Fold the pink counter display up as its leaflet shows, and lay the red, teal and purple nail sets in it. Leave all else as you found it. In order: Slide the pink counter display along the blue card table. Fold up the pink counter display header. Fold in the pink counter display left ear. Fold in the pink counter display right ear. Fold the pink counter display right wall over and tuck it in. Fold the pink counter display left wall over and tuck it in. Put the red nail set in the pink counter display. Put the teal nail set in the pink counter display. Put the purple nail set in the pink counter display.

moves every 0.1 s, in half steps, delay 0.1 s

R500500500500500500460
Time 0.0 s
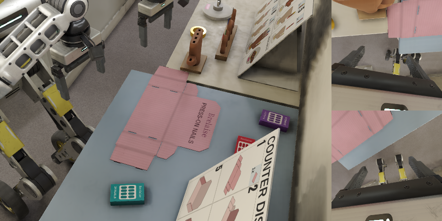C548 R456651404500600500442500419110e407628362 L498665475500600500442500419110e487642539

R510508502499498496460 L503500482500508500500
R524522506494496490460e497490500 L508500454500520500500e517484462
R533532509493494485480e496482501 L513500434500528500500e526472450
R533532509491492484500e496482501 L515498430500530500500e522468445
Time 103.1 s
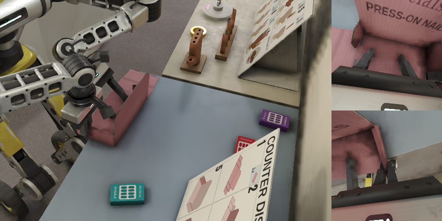C548 R454688396494600502460500408006e398626355 L474690421565570472461500408066e492644485

R501512502 L501510502504502505494
R500508500 L500504503
R500506500 L498498504502500506500e502492506
R500504500 L498492507502500506470e502480506
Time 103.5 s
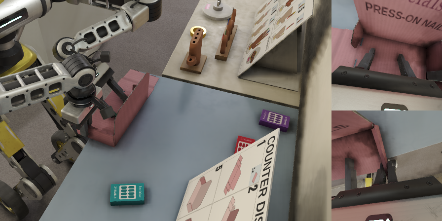C548 R454688396494600503460500408006e397626355 L474690421563572473460500408060e492643485

R500504500501500502500e500502500 L498488510502500512500e504480517
L497488518505500519500
R500504503 L495486528505500522500
R501504504500498500500 L490488535504498523500
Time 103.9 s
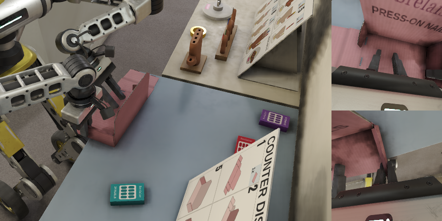C548 R454688396494600503460500408006e397626355 L473687425554580475460498408030e493640491

R502506506 L493492538504498523500
R505506509501496502500 L495494538505500525470
R506504510501494502500 L497496539502500524500
R506504510500494500500 L498496541498500525500
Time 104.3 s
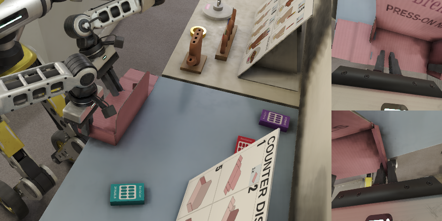C548 R455688398493600503463500407006e399626356 L472685434539589477461493408000e495640503

R507504512500494500500 L500496544498500525500
R507504512500494500500 L503498547498500525500
R506504510500494500500 L506502550496500527500
R505504509500494500500 L508502550496500527500
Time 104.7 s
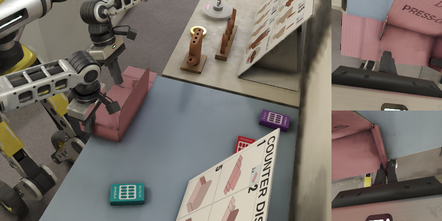C548 R456688400493600502467500406006e401626357 L472684444521594474464483408000e493641522

R504504507 L509500548498500525500
R502504506501496502500 L509500545497500524500
R502504506 L509502545497500521500
L512502545496502517500
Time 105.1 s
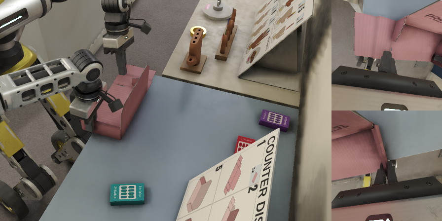C548 R457688401493600502469500405006e402626358 L474684454504596472467475409000e486642540

L513504547494502515500
L513506547496502517500
L515506545497502515500
L515506545496502514500
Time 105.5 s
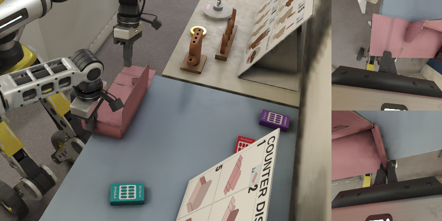C548 R457688401493600502469500405006e402626358 L477685464492595469469468411000e477641553

L516508547494502515500
L516508544496502514500
L512506527498502510500
hold
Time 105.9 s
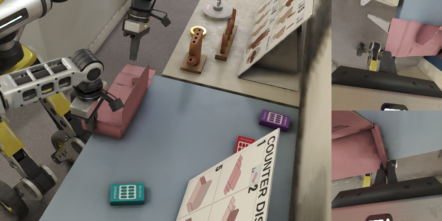C548 R457688401493600502469500405006e402626358 L480687473483592466471462412000e470640561

hold
L500500500
hold
hold
hold
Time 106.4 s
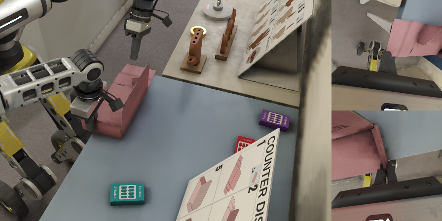C548 R457688401493600502469500405006e402626358 L480687473482592466471462412000e470640561

L500500500
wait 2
R500502500500500500516 L500502503
L501506507
R500498500 L501508507
R500492500500500497500 L500506506498500501500
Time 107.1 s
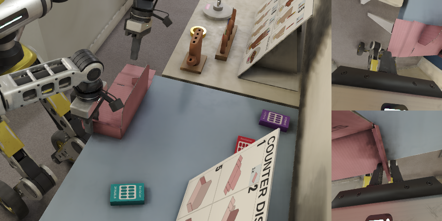C548 R457688401493600502469500405022e402626358 L480688474482592466471462412000e469640562

R502476499498500491500 L501506507
R503462500497500487500 L501508507498500501500
R506456500496500485500 L501508504
R507460502494500484500 L501508502498500501500
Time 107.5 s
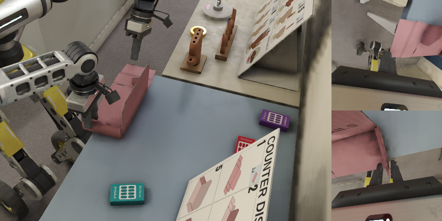C548 R457681401501600500469500405022e399622357 L480689475481592465472461413000e468640563

R510472512493500480500 L501508502497500500500
R517484523492500475500 L500508503
R520490533492500472500 L500508503498500501500
R522494536491500471528 L501508502
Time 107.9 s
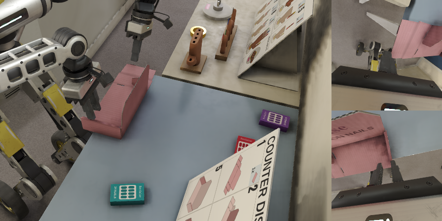C548 R461677405519598494469500405022e399618358 L480691476481591463472459413000e467639564

R523502533490500472500 L501508502498500501500
R523510528491500474500 L500510503
R522520523492500472500e513496512 L500510500496500501500
R520528520491500471500 L500508497491500502500
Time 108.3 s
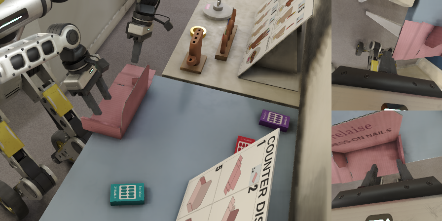C548 R466679412539591487469500405050e402617361 L480693476480590462472457414000e466639564

R517530517491500471500 L500508497490500503500
R513528512491500474506 L500510497490500503500
R509524508493500480500 L497510497490500503500
R507522505496498485500 L497508497490500503500
